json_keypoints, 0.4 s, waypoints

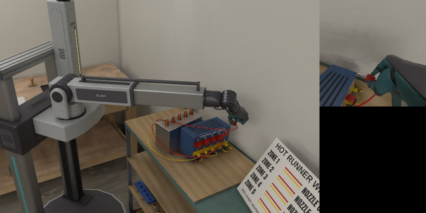R 829 265 1070, -25 23 -94, 68 74 0, 0, tips 15 39 121, 16 63 122, 7 32 70, -8 29 64, -17 31 57. Base. Camera 1029 -1101 1884, -35 80 -48, 91 41 1
{"arm": {"points": [858.4, 238.1, 1183.4, 822.2, 257.8, 1070.3, 835.7, 272.5, 1070.3], "thumb": [14.5, 38.7, 121.3], "index": [16.1, 62.7, 122.2], "middle": [6.7, 32.5, 70.1], "ring": [-7.7, 29.0, 63.8], "little": [-17.0, 31.3, 56.5]}, "base": [0.0, 0.0, 0.000]}

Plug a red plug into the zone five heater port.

{"arm": {"points": [859.2, 238.8, 1177.8, 822.8, 258.0, 1064.7, 836.3, 273.0, 1064.7], "thumb": [21.5, 74.7, 99.3], "index": [23.9, 21.7, 100.4], "middle": [6.7, 32.4, 69.9], "ring": [-7.9, 29.3, 62.5], "little": [-16.5, 31.4, 57.3]}}
